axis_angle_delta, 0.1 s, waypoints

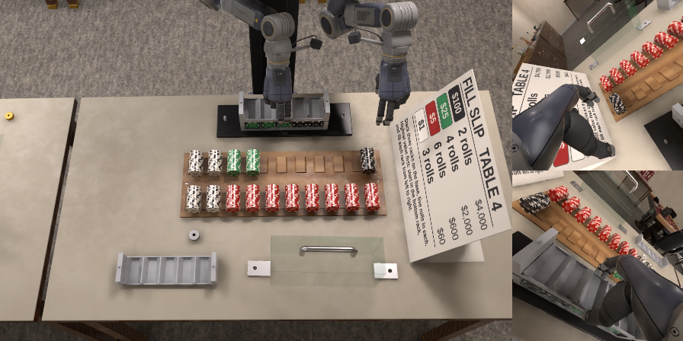R 274 28 79, 0 0 -100, 100 2 0, 69, tips 15 6 125, 24 90 126, 6 90 125, -10 43 56, -22 42 51. L 332 280 172, 0 0 -100, -100 -1 0, 82, tips 15 2 125, 24 -95 125, 6 -95 125, -10 -40 66, -22 -40 59. Base. Camera 1061 -5 1303, -43 -3 -90, -1 100 -3

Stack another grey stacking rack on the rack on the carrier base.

right position: 0.0 0.0 -0.1; rotation: 0.08 0.56 -0.82 0.8; gripper: 5.5; thumb: 0.2 3.3 -0.5; index: -0.1 -1.7 -0.1; middle: 0.0 -1.8 -0.3; ring: 0.0 0.0 0.0; little: 0.1 -0.1 0.1
left position: 0.0 0.0 0.0; rotation: 0.46 0.21 -0.86 0.5; gripper: 8.1; thumb: 0.0 0.0 0.0; index: 0.0 0.0 0.0; middle: 0.0 0.0 0.0; ring: 0.0 0.0 0.0; little: 0.0 0.0 -0.1
base: 0.0 0.0 0.0
